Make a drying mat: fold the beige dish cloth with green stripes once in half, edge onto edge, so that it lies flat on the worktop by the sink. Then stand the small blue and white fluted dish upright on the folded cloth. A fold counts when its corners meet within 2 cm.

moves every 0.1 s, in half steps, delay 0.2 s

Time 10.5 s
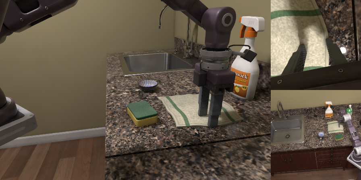C523 R546572359500600500514500401045e491477354

R500504503500500500490
R498504504
R498506504500500500497
R498506504
R498506504500500500496
R498506507
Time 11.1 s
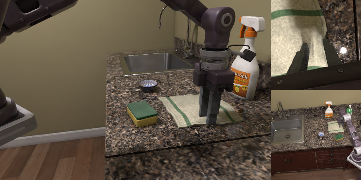C523 R546572360500600500514500401032e491477355

R497506505500500500496
R497506505
R498506504499500501496
R498506504
R498506504500500500496
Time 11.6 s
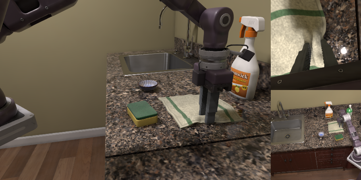C523 R546572361501600500514500401024e491477355

R498506504
R498506504501500501496
R498506507
R497506505500500500496
R497506505
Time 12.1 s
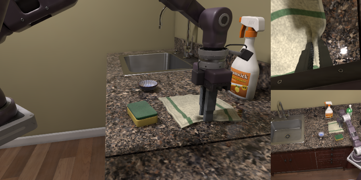C523 R546572362500600500514500401013e491477356

R498506504500500500496
R500506506
R498506507501500501495
R498506507501500501495
hold
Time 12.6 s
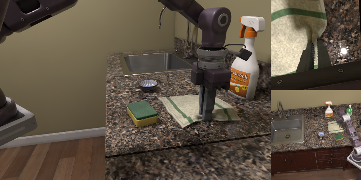C523 R546572363501600500514500401009e490477356

R498506504
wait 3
R499502501
R497496503
R498488504
R500480506
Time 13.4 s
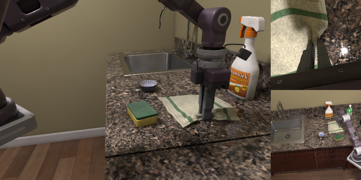C523 R545572363500600500514500401008e490477357

R501470507
R500466508
R498466513
R498468515
R497468521
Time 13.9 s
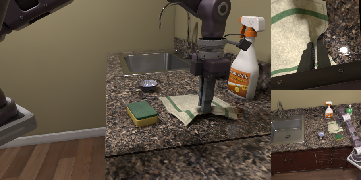C523 R545566365500600500514500401008e489474357

R496468522
R496474525
R497478527
R497484527
R497486527
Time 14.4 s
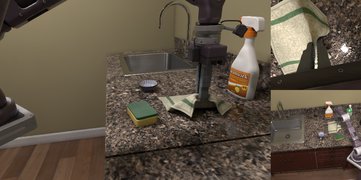C523 R544558371500600500514500401008e487472359

R496490522
R497494521
R499498514
R498500510
hold
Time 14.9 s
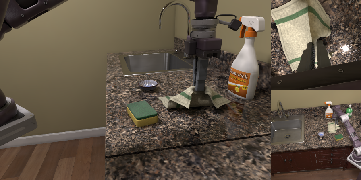C523 R544556377500600500514500401008e485472361

R500500503
hold
hold
hold
R500500503
R498500507
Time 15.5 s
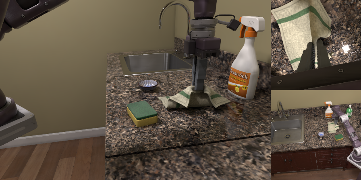C523 R544555378500600500514500401008e485473362

R498504515
R497508521
R497510527
R497512530
R497516530
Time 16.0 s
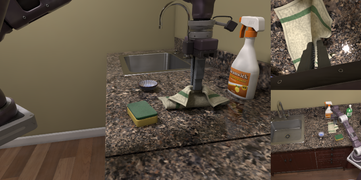C523 R543556381500600500514500401008e485474364

R497518530
R497522524
R497526521
R496528517
R496528514
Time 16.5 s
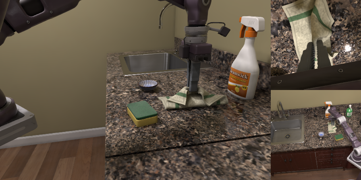C523 R542561388500600500514500401008e485479368

R498526510
R498522504
R500516503
R500510503
hold
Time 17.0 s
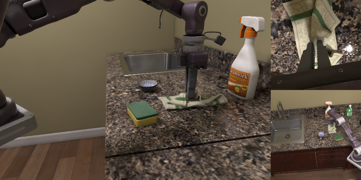C523 R542568390500600500514500401008e486483370

R500502500
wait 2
R499500501500500500540
R498500504500500500540
R498498510500500500540
R498498513500500500540
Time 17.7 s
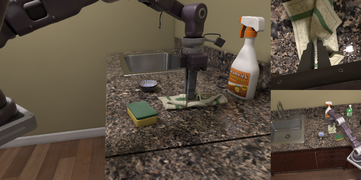C523 R542568391500600500514500401008e486483370

R496498517500500500540
R498498518500500500540
R498500518500498500540
R498500518500500500540
R498500515500500500521
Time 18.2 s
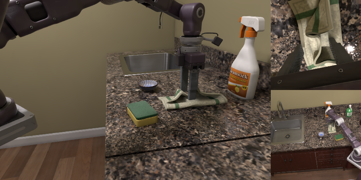C523 R541568394500600500514500401069e485485372

R499498511
hold
hold
hold
R500496500
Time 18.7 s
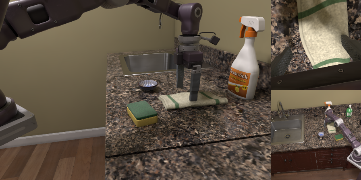C523 R541568397500600500514500401109e485487373

R499488501
R497478505
R494472508
R482466513
R472464520
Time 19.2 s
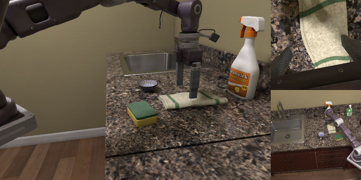C523 R540565398500600500514500401109e484486373

R460464530
R451468538
R444474545
R438480550
R433490552
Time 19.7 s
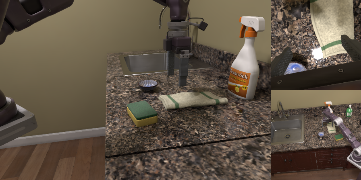C523 R531556405500600500514500401109e478477376

R429498553
R436508549
R445514544
R456522534
R465526526
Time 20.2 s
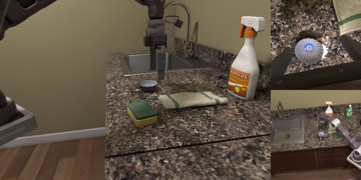C523 R515555418500600500514500401109e467471383

R478528517
R488524511
R494518505
R496514501
R500508500
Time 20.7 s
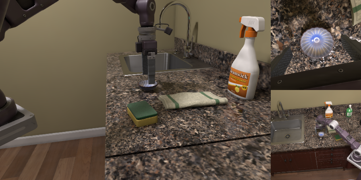C523 R508562423500600500514500401109e463472387

hold
hold
hold
R500504500
R500510500500500500496
R500518500
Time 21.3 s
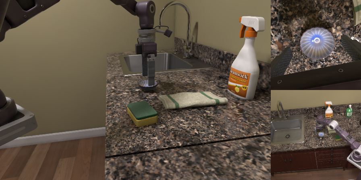C523 R508563423500600500514500401109e463473387

R500522500500500500494
R500526500
R500526500
R499520499
R500512500
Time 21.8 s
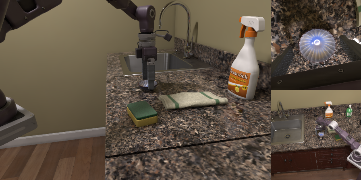C523 R508567423500600500514500401103e464475388

R500506500
R500502500500500500503
hold
R500500500
hold
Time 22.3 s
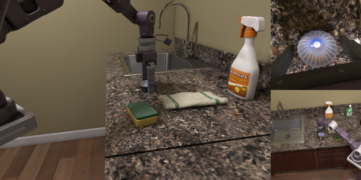C523 R508571423500600500514500401103e464477389

R500500500500500500495
hold
hold
R500500500500500500496
R500500500500500500496
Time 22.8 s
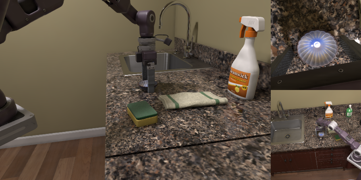C523 R508570423500600500514500401101e464477389

R500500500500500500496
R500500500500500500496
R500500500500500500496
R500500500500500500496
R500500500500500500496
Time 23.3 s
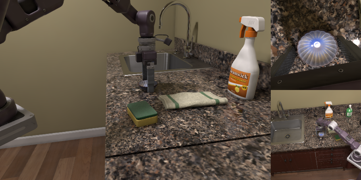C523 R508570423500600500514500401091e464477389

R500500500500500500496
R500500500500500500496
R500500500500500500496
R500500500500500500496
R500500500500500500496
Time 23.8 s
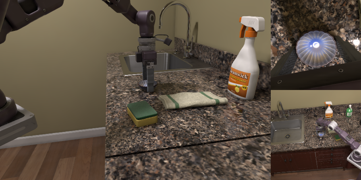C523 R508570423500600500514500401082e464477389

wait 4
R500496500
R500492500
R500482497
R503474495
R510470491
R516468485
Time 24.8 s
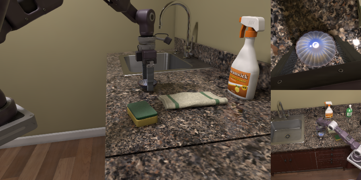C523 R508569423500600500514500401081e464476388

R524466479
R531464472
R540468464
R549472459
R555480451
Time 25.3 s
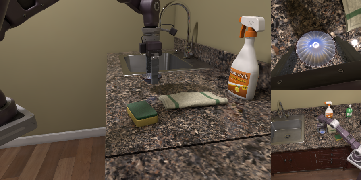C523 R513561418500600500514500401081e466472384

R558488445
R560494444
R557498446
R555504451
R552510453
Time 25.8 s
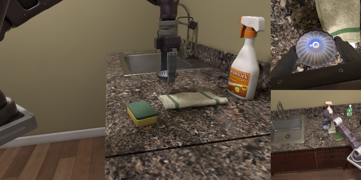C523 R527556406500600500514501401081e474472377

R546516459
R537520464
R528524475
R521526481
R515526489
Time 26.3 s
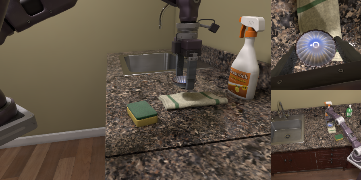C523 R539559395499600500514500401081e483479371

R510520493
R504516496
R501510499
hold
hold
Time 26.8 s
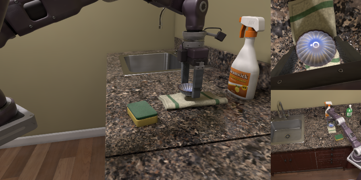C523 R542565392500600500514500401081e486483370

hold
R500502500
R500504500
R500506500
hold
R499504501
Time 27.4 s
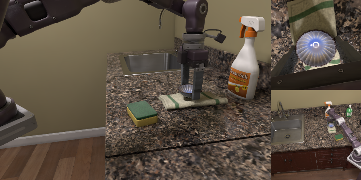C523 R542566392500600500514500401081e486484370

R499504501
R499506501
R500506500
R500504500
R500504500
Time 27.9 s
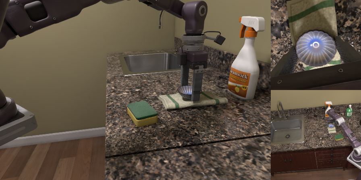C523 R542567392500600500514500401081e486484370

R500504500
R500504500
R500504500
R500506500
hold
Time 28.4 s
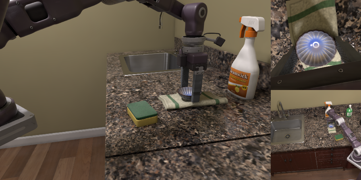C523 R542568392500600500514500401081e486485370

hold
R500500500
hold
hold
hold
hold
hold
R500502500500500500529
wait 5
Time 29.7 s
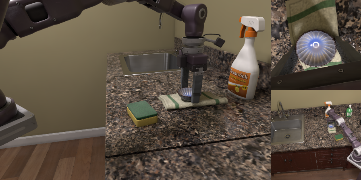C523 R542569392500600500514500401086e486485370

hold
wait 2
R500494500
R500486500
R499476499
R497466500
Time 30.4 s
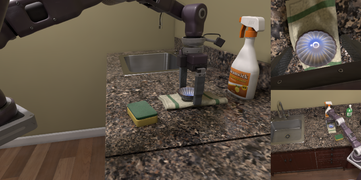C523 R542568392500600500514500401110e486485370

R497456500
R497450497
R495444494
R490440492
R482440489
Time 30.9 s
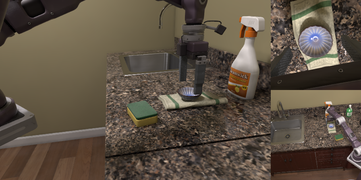C523 R542558391500600500514500401110e485480369

R475442484
R470444481
R463446477
R456454472
R451462466
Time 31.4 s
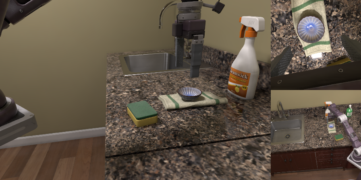C523 R536543388500600500514500401110e479467366

R447470465
R444476464
R445482466
R448488469
R462494475
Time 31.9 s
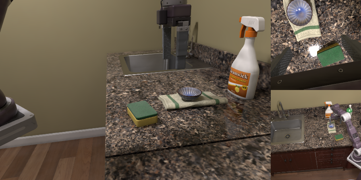C523 R523535379501600501514501401110e468451361

R474498483
R486500491
hold
hold
hold
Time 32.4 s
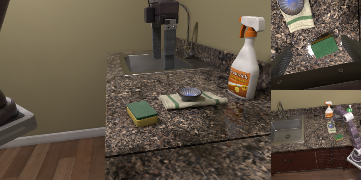C523 R516533375500600500514500401110e460444357

hold
hold
hold
hold
hold
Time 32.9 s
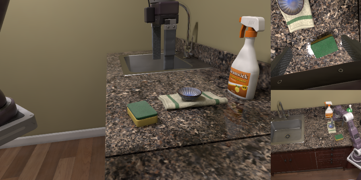C523 R516533375500600500514500401110e460444357

hold
hold
hold
hold
hold
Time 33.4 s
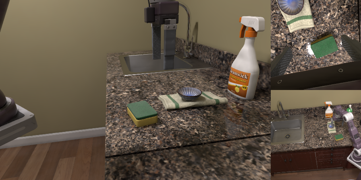C523 R516533375500600500514500401110e461444357

done
